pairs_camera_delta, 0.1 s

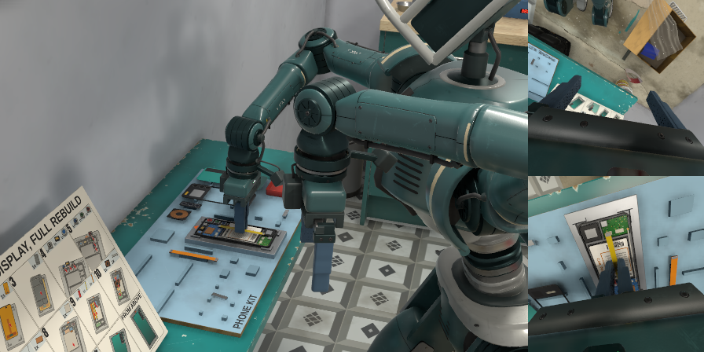R -48 104 1639, -4 90 43, -28 40 -87, 7. L 65 105 1016, -4 90 43, 7 43 -90, 110. Base. Camera 1625, 4 -90 -43

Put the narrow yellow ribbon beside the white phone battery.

R: position x=+0 y=+1 z=+0 rotation rx=+0.0 ry=+0.0 rz=-0.1 grip=-3 | L: position x=+0 y=+0 z=+0 | base forward=+0 left=+0 turn_left=+0.0
